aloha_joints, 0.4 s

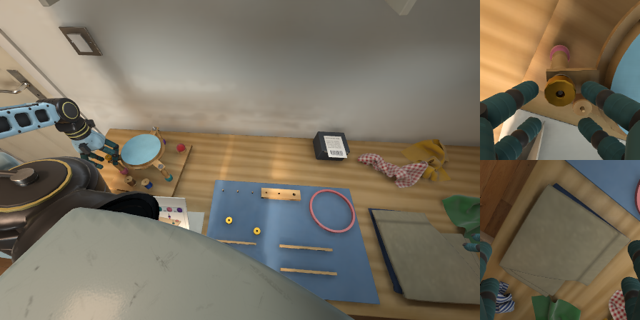R joints 87 94 -88 113 90 -89 -41, 378 -439 283, 0 0 -100, 50 87 0, 112, tips 19 -66 131, 19 66 131, -19 66 131, -19 -66 131. L joints 75 112 -108 87 101 -63 107, 195 633 143, -6 -7 -100, 73 -69 0, 35, tips 19 25 131, 19 -26 131, -19 -25 131, -19 25 131. Torso joints 800. Base. Head 29 57. Camera 112 34 707, 47 26 -84, 48 -88 0
[1.303, 1.960, -1.889, 1.525, 1.755, -1.098, 1.872, 0.31, 0.019, 0.025, 0.131, 0.019, -0.026, 0.131, -0.019, -0.025, 0.131, -0.019, 0.025, 0.131, 1.511, 1.642, -1.529, 1.970, 1.569, -1.547, -0.723, 1.00, 0.019, -0.066, 0.131, 0.019, 0.066, 0.131, -0.019, 0.066, 0.131, -0.019, -0.066, 0.131, 0.800, 0.000, 0.000, 0.000, 0.500, 1.000]

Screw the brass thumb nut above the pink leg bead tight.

[1.286, 1.956, -1.881, 1.523, 1.787, -1.082, 2.120, 0.31, 0.019, 0.025, 0.131, 0.019, -0.026, 0.131, -0.019, -0.025, 0.131, -0.019, 0.025, 0.131, 1.511, 1.642, -1.530, 1.970, 1.569, -1.546, -0.723, 1.00, 0.019, -0.066, 0.131, 0.019, 0.066, 0.131, -0.019, 0.066, 0.131, -0.019, -0.066, 0.131, 0.800, 0.000, 0.000, 0.000, 0.499, 0.998]
